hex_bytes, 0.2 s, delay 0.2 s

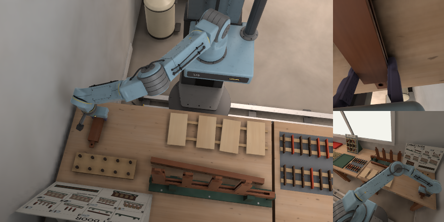R -362 1272 547, 1 100 0, -99 1 17, 45. Base. Camera 1287, -2 91 41, 100 2 0

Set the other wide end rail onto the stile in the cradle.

8007FF7168008008007FC800800800
